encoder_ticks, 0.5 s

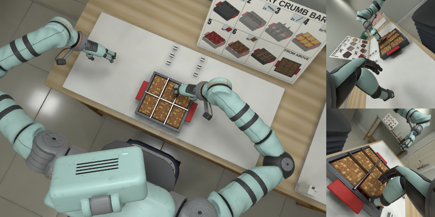R joints 69 52 -56 110 115 -74 -4, 430 -54 76, 0 0 -100, 0 100 0, 45, tips 13 11 104, 18 68 105, 3 69 105. L joints 42 88 -28 116 134 -74 -14, 419 273 134, 0 0 -100, -34 94 0, 57, tips 13 -4 104, 17 -74 105, 3 -74 105. Torso joints 242. Base. Camera 181 -77 1112, 16 7 -98, 41 -91 0
2833,2643,1410,3301,3354,1209,2007,45,13,11,104,18,68,105,3,69,105,2528,3054,1734,3372,3577,1207,1885,57,13,-4,104,17,-74,105,3,-74,105,242,0,0,2048

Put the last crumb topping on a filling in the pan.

2825,2640,1406,3299,3347,1213,2002,30,14,22,103,18,61,104,3,65,105,2529,3054,1733,3372,3577,1206,1885,57,13,-4,104,17,-74,105,3,-74,105,242,0,0,2048
